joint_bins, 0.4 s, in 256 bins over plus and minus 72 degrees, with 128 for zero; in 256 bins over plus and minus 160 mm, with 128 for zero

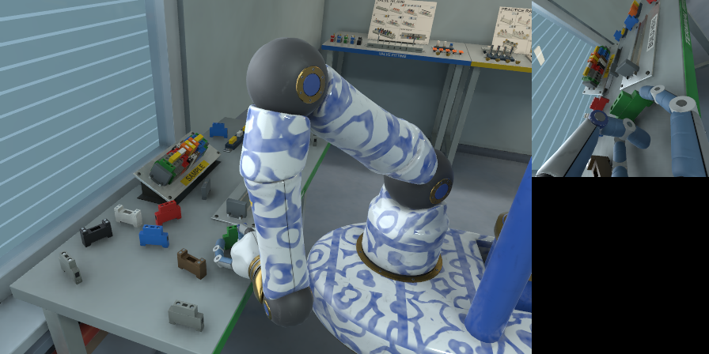R joints -40 48 11 138 -78 85 4, 378 16 44, 56 -80 -20, -15 14 -98, 56, tips 0 28 103, 35 19 147, -35 19 147. Torso joints 509. Base. Camera 185 648 551, 19 -85 -49, -97 -23 4

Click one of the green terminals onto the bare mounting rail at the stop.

128 130 128 127 128 128 128 73 128 128 128 128 128 128 128 128 128 128 128 128 128
